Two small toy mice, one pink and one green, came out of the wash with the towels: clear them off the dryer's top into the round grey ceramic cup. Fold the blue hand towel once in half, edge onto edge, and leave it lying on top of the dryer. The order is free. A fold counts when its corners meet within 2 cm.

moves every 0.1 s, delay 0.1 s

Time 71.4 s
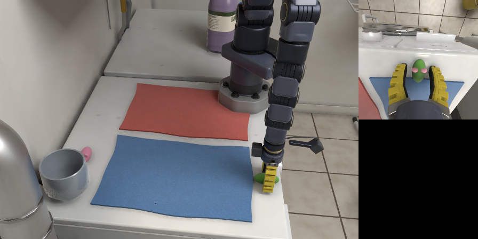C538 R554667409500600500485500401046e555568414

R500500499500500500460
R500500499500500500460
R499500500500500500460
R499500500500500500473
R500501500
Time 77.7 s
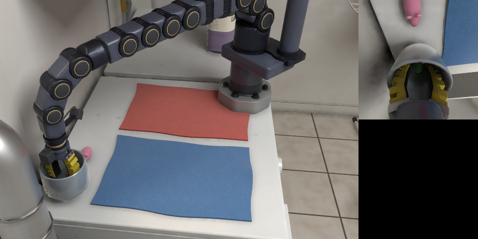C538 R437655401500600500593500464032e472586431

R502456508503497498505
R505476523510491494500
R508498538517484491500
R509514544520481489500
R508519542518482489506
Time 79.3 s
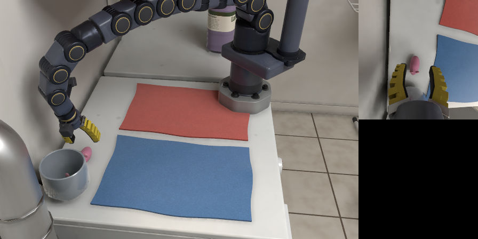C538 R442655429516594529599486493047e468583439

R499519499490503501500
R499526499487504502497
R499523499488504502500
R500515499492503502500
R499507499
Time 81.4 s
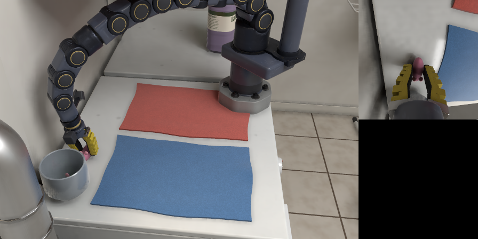C538 R443664429517598513598485488019e466584443

R501461498513498496500
R491459491505499502500
R486463486501499506500
R486468482500499507500
R488477473494500507500
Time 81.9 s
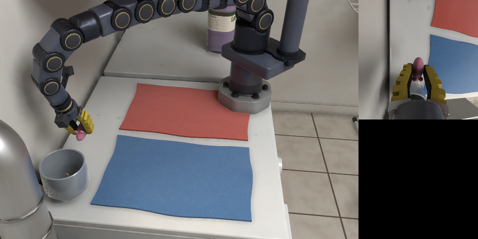C538 R442644427518593531598485489019e469579437

R491487463486501508500e506493491
R494498458482501509500
R497503458483501508500
R497503466486501507500
R498503476490501505500
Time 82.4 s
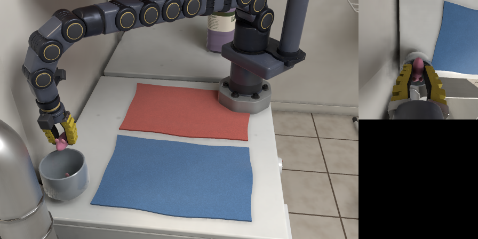C538 R437639408505599509599496489019e472578433

R499502488
R500501495498500501500
hold
hold
R500504500
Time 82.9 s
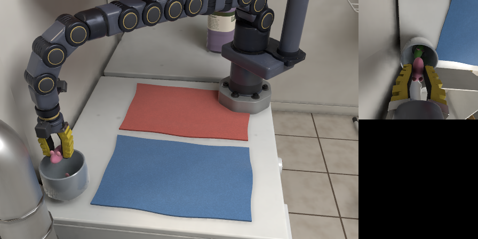C538 R437640401500600500599500489019e473577431

R501511500
R501520499
R500527498
R500531499
R500531500
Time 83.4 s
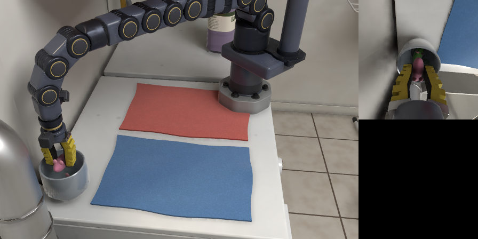C538 R437649401500600500599500489019e472586431

R500523500
R500514500500500500518
R501508501
hold
R500500500
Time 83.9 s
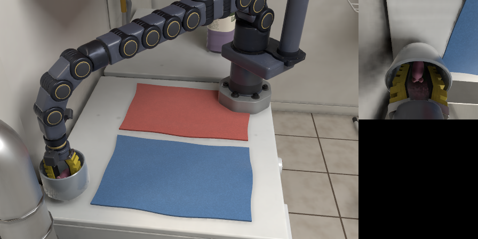C538 R438659401500600500599500489033e472591430

hold
hold
hold
R500494500
R500486500
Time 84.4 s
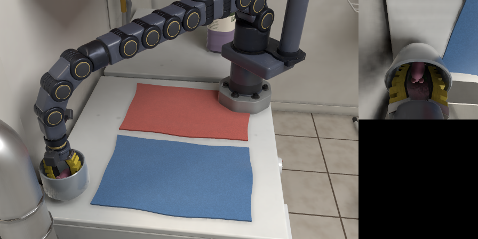C538 R437658401500600500599500489032e472591430

R500473500
R502462500500500500503
R511460497502500498500
R523468493505500495500
R537485488507499493500
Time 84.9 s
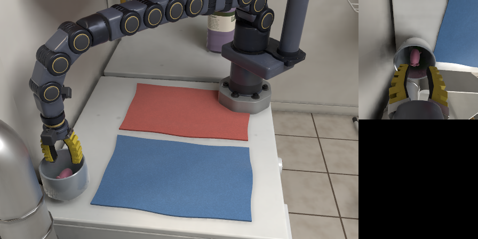C538 R441642400502600502599498489037e474579430

R549502485509499491500
R553510483510500490500
R554511484511500489500
R554511485511499490500
R554512485511499491500
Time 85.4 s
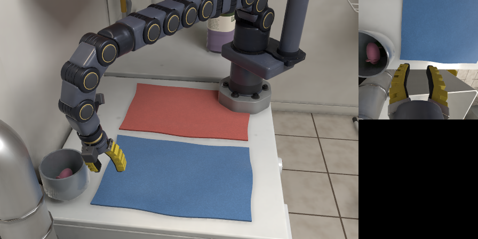C538 R467643392519596520598483488037e484579420

R553516487511499499500
R550520490510499508500
R544517497505499510500
R537513503501499508500
R533510507500499507500
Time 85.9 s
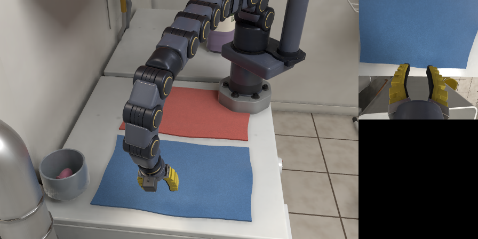C538 R495653389512593534599492488037e505578408

R532507509497499505500
R532505513494500503500
R531503515493500503500
R535504518493500503500
R539505520492499503500
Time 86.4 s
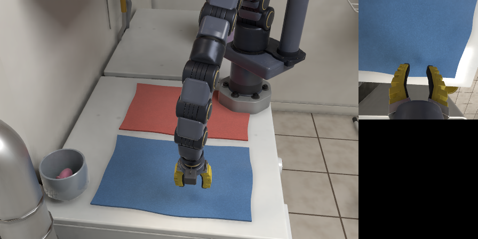C538 R513656396504597525599499489037e522568410

R542505521490500503500
R545505523490500503500
R546506525490499504500
R544505523491499504500
R538505520492500503500
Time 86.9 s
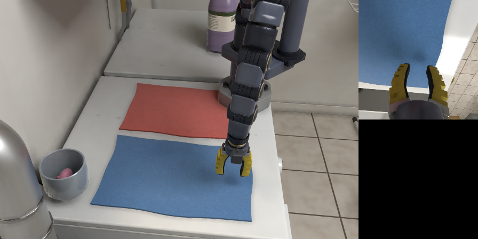C538 R536659409497600507599504489037e546561416

R527503513494500502500
R516502509497500501500
R507501504
R502500502500500500500
hold
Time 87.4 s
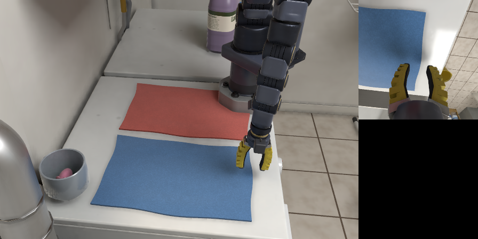C538 R544660413495600501599505489037e552561419

hold
R500505500
R499510500
R498515500
R498517500
R499515500
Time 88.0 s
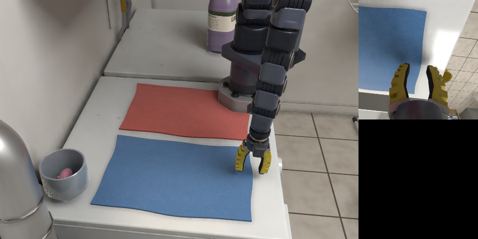C538 R544664413495600501599505489037e551566416

R499510500
R500505500
hold
hold
R505502500
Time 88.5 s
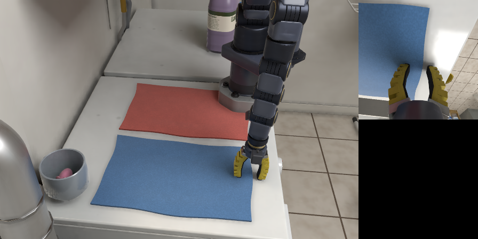C538 R544668413494600501599506489037e551569416

R510501499
R515501499
R519502498
R522502498
R523502498500500500500
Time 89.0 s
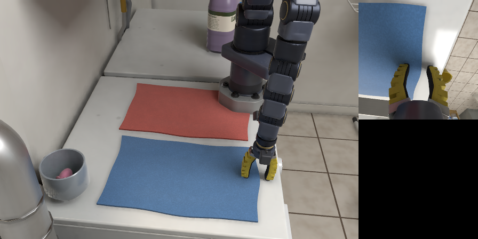C538 R551667413494600501599506489038e559569416

R523503497501500506500
R523504497502500512500
R521505497501500514500e561516517
R516506498501500515500e550520521
R512505499502500516500e539521522
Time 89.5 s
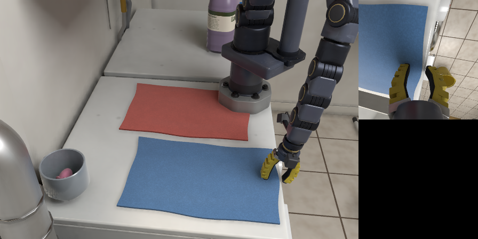C538 R561668411476597503596524490037e586575423

R511505500502501516500e527522520
R510506501502501517500e516522514
R510506502503500520500e508523504
R508503499502500519500e504519496
R500498497500500511500e503508495
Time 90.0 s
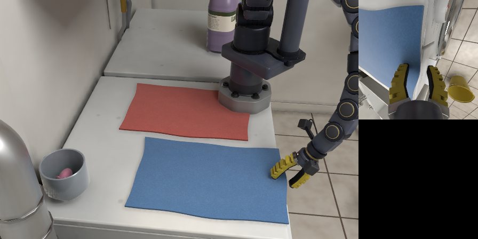C538 R567671411445583507583555492038e595586428

R493494499499500504480e503497498
R491491500e504492501
R492491501500500500466e503491500
R495494501e502494498
Re502497498
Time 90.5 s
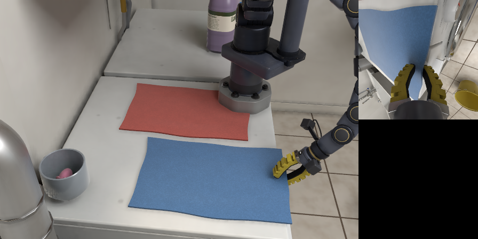C538 R564668411440580506580560491007e596583428

R500500500
R499499500500500499500
R498497500500500496500
R498494501499500494500
R497491500499500492500
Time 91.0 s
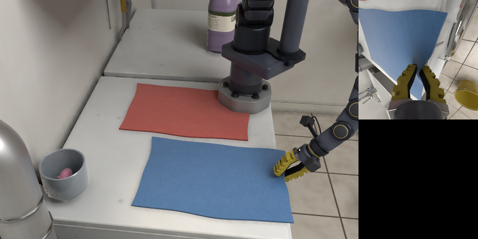C538 R563666411442581507581558491001e597580428

R497490500499500492500
R498494501500500495500
hold
R500500500500500500500
hold
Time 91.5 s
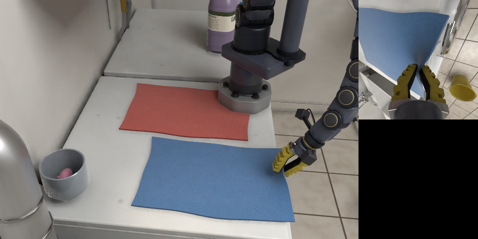C538 R562662411450587505586550491001e595574427

hold
R498497500500500499500
R495493501499500497500
R488487502499500494500
R479482501499500491500
R470481502499500492500
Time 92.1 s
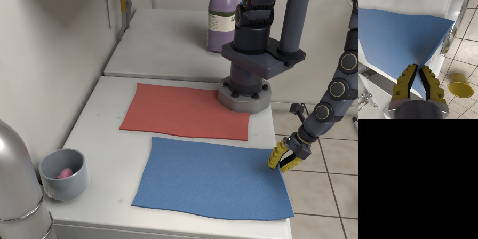C538 R558658411457590504589544490001e592570426

R463484504499500494500
R458488505
R456491505500500498500
R456493504
R456494504
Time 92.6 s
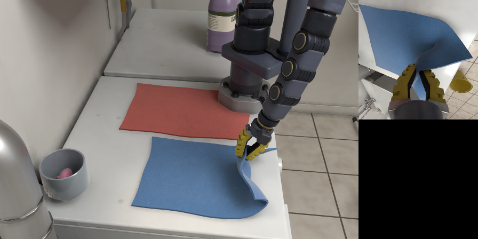C538 R535651414465594504593535490001e566558423

R455496504500500502500
R455498504500500505500
R456501504501500507500
R456502504501500509500
R457503504501500509500
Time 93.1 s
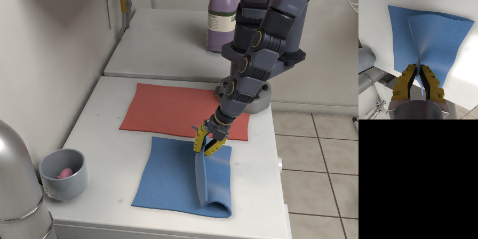C538 R511650416457590505589544490001e552561421

R459506504501500509500
R466507503500500508500
R476506503500500506500
R484505503500500504500
R490504505
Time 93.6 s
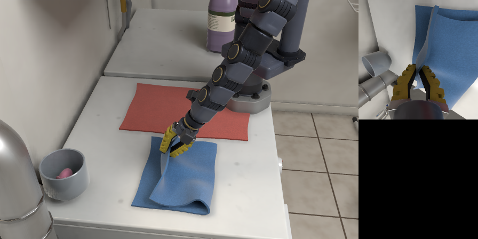C538 R495653418447584506584554491001e546568420

R493503507
R494502507
R497501504
R499500502
R500500500
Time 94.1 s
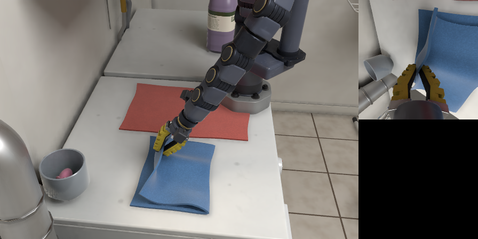C538 R492654421446584506583554491001e544570421

hold
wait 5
R500500500500500500532
hold
hold
hold
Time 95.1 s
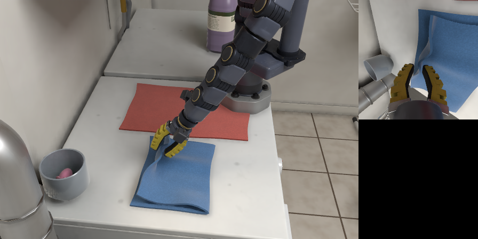C538 R492654421446584506583554491034e544570421

R500500500500500500506
R500498500500500498500
R499495500500500495500
R492498505499500494500
R482506513
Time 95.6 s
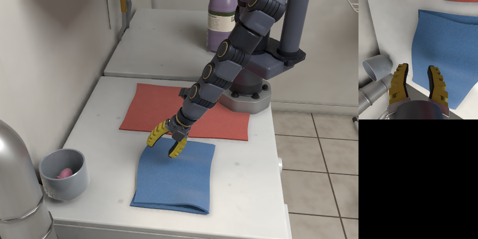C538 R491653421450586506586550491041e541568421

R479514514
R483518510
R490517505
R495514502
R498510500
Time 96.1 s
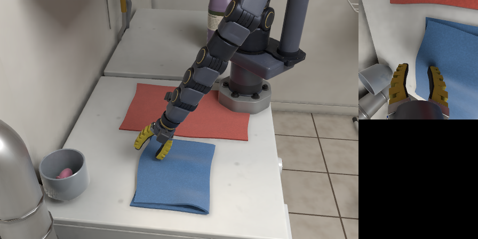C538 R483661426451587505587549490041e531575422

hold
hold
R500499500
R501495499
R503489498
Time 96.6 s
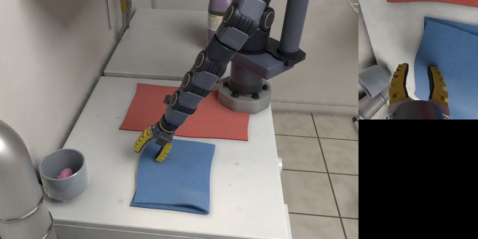C538 R483662426452587505587549490041e531575422

R508480494
R515472490501501499500
R526471484503502499500
R536473480505502499500
R541476478506503499500
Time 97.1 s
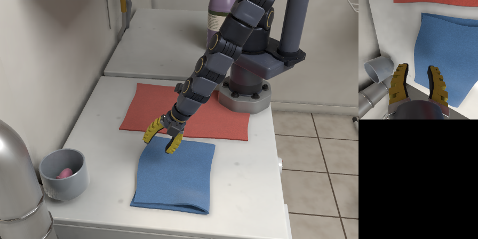C538 R494648420453587509587548491041e540561421

R541477478505503499503
R537480481505503500500
R532483484504503500500
R523488489503502499500
R513493493502501499500
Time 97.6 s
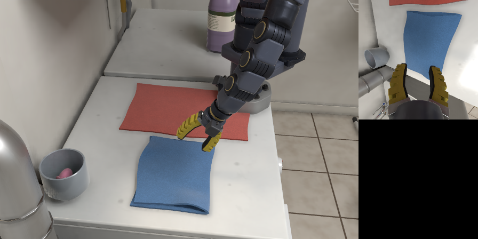C538 R511639410453587518587549490046e552554420

R506497496
hold
hold
hold
hold
